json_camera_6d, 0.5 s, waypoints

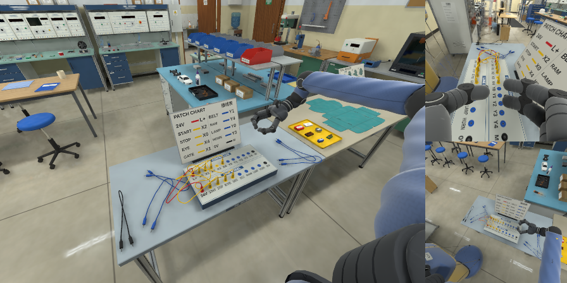R 225 -67 894, -80 60 4, -38 -57 73, 21, tips 0 -22 159, 15 21 160, -15 21 160. Base. Head -23 38. Camera 751, 0 -78 -62
{"arm": {"position": [0.225, -0.067, 0.894], "rotation": [-0.460, -0.569, -0.682, -0.380, -0.568, 0.730], "gripper": 0.021, "thumb": [0.000, -0.022, 0.159], "index": [0.015, 0.021, 0.160], "middle": [-0.015, 0.021, 0.160]}, "base": [0.000, 0.000, 0.000], "head": [-0.401, 0.665]}

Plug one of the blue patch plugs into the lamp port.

{"arm": {"position": [0.226, -0.067, 0.895], "rotation": [-0.459, -0.570, -0.682, -0.379, -0.568, 0.730], "gripper": 0.021, "thumb": [0.000, -0.022, 0.159], "index": [0.015, 0.022, 0.160], "middle": [-0.015, 0.022, 0.160]}, "base": [0.055, 0.006, -0.219], "head": [-0.404, 0.665]}
